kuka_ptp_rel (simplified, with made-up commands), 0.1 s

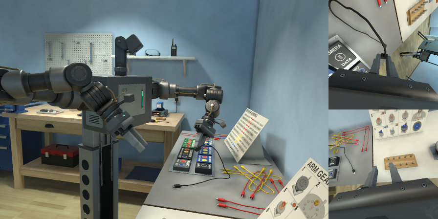R joints 138 80 -121 137 -58 -7 -57, 472 -365 279, 64 30 -71, 42 -91 0, 32. L joints 88 35 -88 111 -55 12 -33, 482 64 163, -6 -61 -79, -35 -73 59, 17. Torso joints 729. Base. Camera 896 -925 513, -52 84 -16, 85 53 3

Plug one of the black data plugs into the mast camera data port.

R: PTP_REL {A1 -0.01, A2 0.02, A3 -0.01, A4 -0.03, A5 0.02, A6 0.01, A7 -0.05}
L: PTP_REL {A1 -0.93, A2 3.63, A3 -0.58, A4 2.81, A5 1.75, A6 -3.57, A7 -10.93}
L: GRIP(0.0)
